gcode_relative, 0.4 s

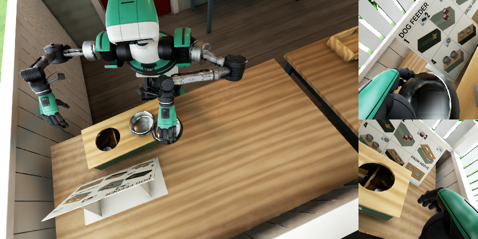R 481 -354 1018, 0 0 -100, 96 26 0, 91, tips 15 -6 124, 21 99 125, 4 100 126, -12 100 121, -27 96 106. L 530 146 1008, 1 1 -100, -100 3 -1, 96, tips 16 22 118, 22 -115 119, 4 -114 121, -12 -109 121, -28 -104 102. Base. Camera 824 294 1733, -42 -12 -90, -6 99 -10

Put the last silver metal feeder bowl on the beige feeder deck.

T1 G91 G1 X0.0 Y0.0 Z0.0 A0.0 B0.0 C0.0 S91.0
T2 G91 G1 X9.1 Y-90.9 Z0.4 A0.1 B-0.3 C-6.2 S96.0
T2 M100 (thumb) -0.1 1.6 0.0
